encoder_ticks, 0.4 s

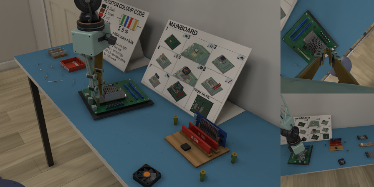R joints 31 44 132 0 4 31, 514 -285 91, 0 0 -100, -88 -48 0, 13. Torso joints 232. Camera 75 -1125 632, 52 68 -51, 79 -61 0
2395,2550,3551,2048,2089,2402,13,232

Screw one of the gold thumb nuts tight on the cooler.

2395,2550,3550,2036,2090,2789,0,232
